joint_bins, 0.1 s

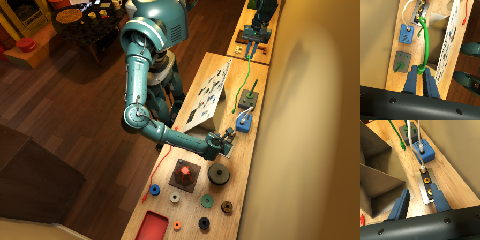R joints 62 70 -88 82 136 -53 -91, 465 -327 171, 18 69 -70, 97 -26 0, 43. L joints 101 23 -89 92 105 -83 -21, 461 12 393, 0 -23 -97, -100 0 0, 13. Torso joints 494. Base. Camera 433 -781 996, -20 49 -85, 93 36 -1

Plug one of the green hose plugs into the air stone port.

128 128 128 128 128 128 128 100 129 122 131 121 130 126 129 0 128 128 128 128
